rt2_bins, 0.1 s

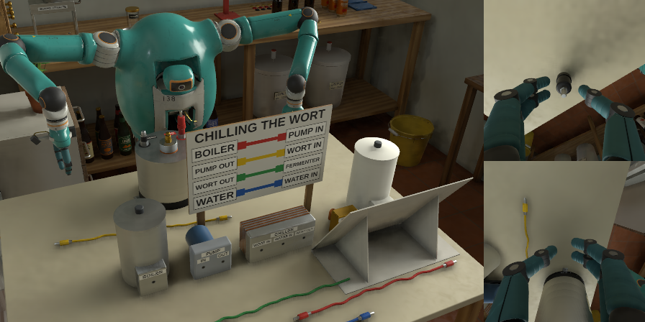R 391 -453 973, 0 0 -100, -100 -9 0, 21, tips 0 -20 146, 12 19 147, -12 18 146. L 278 414 830, 0 0 -100, -65 -76 0, 43, tips 0 31 145, 12 -30 147, -12 -30 146. Base. Camera 1815 -509 1877, -76 35 -55, 40 91 2

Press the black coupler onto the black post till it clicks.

0 128 128 128 128 128 128 212 128 128 128 128 128 128 128 128 128 128 128 124 128 128 128 167 128 128 128 128 128 128 128 128 128 128 128 128
